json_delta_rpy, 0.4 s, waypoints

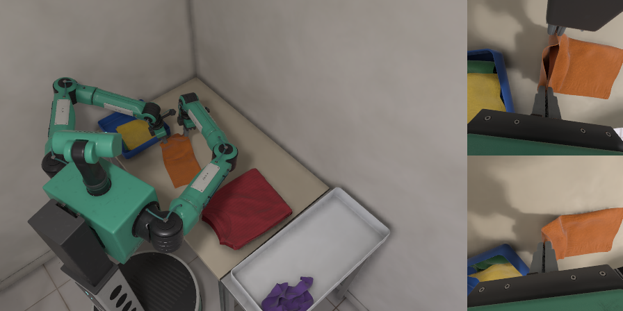R 633 120 114, -14 10 -98, -53 -85 -1, 2. L 542 179 113, 13 -9 -99, -57 -82 0, 2. Base. Camera -300 -748 1543, 52 33 -79, 53 -85 0

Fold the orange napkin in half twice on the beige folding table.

{"right": {"position": {"x": 6.4, "y": 9.2, "z": -2.5}, "rotation": {"roll": 0.1, "pitch": -0.1, "yaw": -0.1}, "grip": 0.01}, "left": {"position": {"x": 5.9, "y": 9.8, "z": -1.5}, "rotation": {"roll": 0.1, "pitch": -0.1, "yaw": 0.0}, "grip": 0.01}, "base": {"forward": 0.0, "left": -0.1, "turn_left": 0.0}}
